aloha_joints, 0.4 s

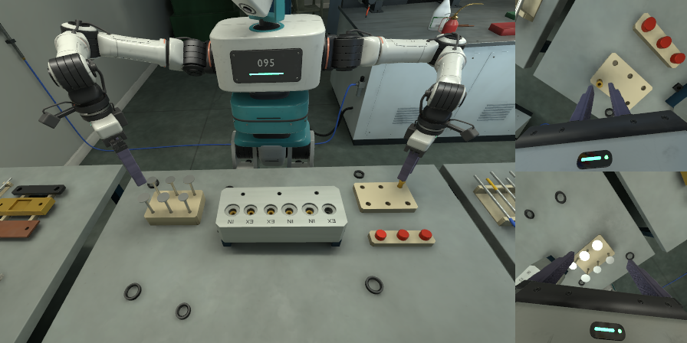R joints 135 64 -125 105 -71 92 -100, 418 -356 227, 0 0 -100, -71 -71 0, 128. L joints 108 102 -111 127 -94 90 -103, 288 434 89, 0 -1 -100, 78 -63 1, 35. Torso joints 346. Base. Camera 861 58 664, -70 -11 -71, -9 99 -7
[1.887, 1.778, -1.931, 2.217, -1.648, 1.564, -1.803, 0.28, 2.358, 1.123, -2.182, 1.829, -1.232, 1.607, -1.747, 1.00, 0.346, 0.000, 0.000, 0.000]

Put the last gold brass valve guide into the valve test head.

[1.872, 1.787, -1.939, 2.213, -1.666, 1.551, -1.813, 0.28, 2.358, 1.122, -2.182, 1.829, -1.233, 1.607, -1.746, 1.00, 0.346, 0.000, 0.000, 0.000]
